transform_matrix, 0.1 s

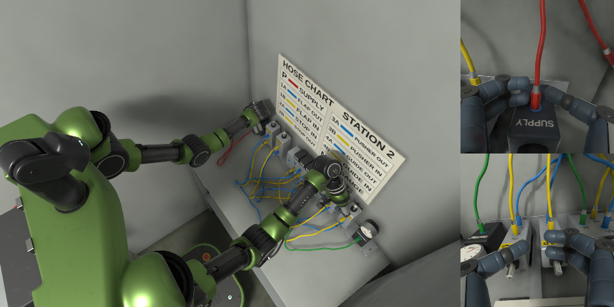R 685 -187 175, 9 0 -100, 0 100 0, 18, tips 0 -18 130, 12 16 131, -12 17 131. L 695 362 63, 5 0 -100, 2 100 0, 17, tips 0 18 130, 12 -17 130, -12 -17 131. Base. Camera 212 -380 1277, 22 48 -85, 83 -54 -10
right matrix: -0.996 0.000 0.086 0.685 -0.001 1.000 -0.001 -0.187 -0.086 -0.001 -0.996 0.175; gripper: 0.018; thumb: 0.000 -0.018 0.130; index: 0.012 0.016 0.131; middle: -0.012 0.017 0.131
left matrix: -0.999 0.016 0.052 0.695 0.016 1.000 0.000 0.362 -0.052 0.000 -0.999 0.063; gripper: 0.017; thumb: 0.000 0.018 0.130; index: 0.012 -0.017 0.130; middle: -0.012 -0.017 0.131
base: 0.000 0.000 0.000

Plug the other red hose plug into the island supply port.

right gripper: 0.017; thumb: 0.000 -0.019 0.130; index: 0.012 0.017 0.131; middle: -0.012 0.016 0.130
left matrix: -0.997 0.016 0.076 0.686 0.016 1.000 0.001 0.363 -0.076 0.002 -0.997 0.081; middle: -0.012 -0.017 0.130
